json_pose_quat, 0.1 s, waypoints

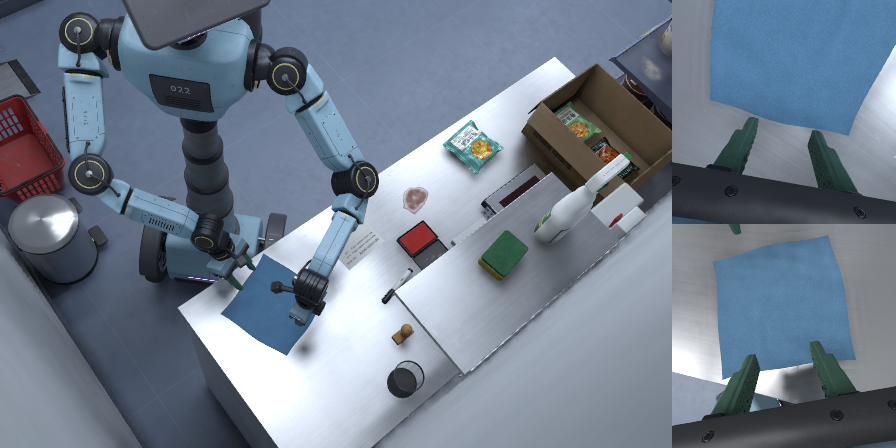R 403 196 1006, 18 46 -87, 93 -37 0, 55. L 474 372 991, 0 0 -100, -93 37 0, 55. Camera 1000 320 2644, -44 6 -90, -11 99 12
{"right": {"position": [0.403, 0.196, 1.006], "rotation": [0.144, -0.800, -0.543, -0.213], "gripper": 0.055}, "left": {"position": [0.474, 0.372, 0.991], "rotation": [0.002, -0.561, 0.828, 0.000], "gripper": 0.055}}

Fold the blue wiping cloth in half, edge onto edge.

{"right": {"position": [0.404, 0.201, 0.996], "rotation": [0.144, -0.799, -0.543, -0.214]}}
